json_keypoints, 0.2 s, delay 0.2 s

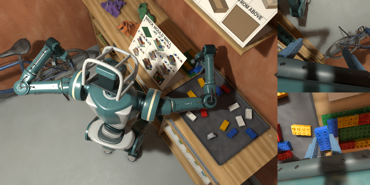R 449 -441 83, 0 1 -100, 60 80 1, 31. L 200 423 118, 0 0 -100, 0 100 0, 110. Base. Camera -392 -274 1320, 40 13 -91, 29 -96 0
{"right": {"points": [449.9, -442.2, 202.7, 434.2, -460.9, 82.5, 464.7, -420.5, 83.0]}, "left": {"points": [199.9, 423.4, 237.7, 200.4, 488.4, 117.7, 200.3, 358.4, 117.7]}, "base": [0.0, 0.0, 0.000]}

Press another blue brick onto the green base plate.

{"right": {"points": [527.4, -376.9, 199.2, 514.9, -392.2, 78.9, 542.2, -359.5, 79.4]}, "left": {"points": [199.7, 423.6, 237.5, 200.2, 488.6, 117.5, 200.1, 358.6, 117.5]}, "base": [-0.1, -0.1, 0.000]}
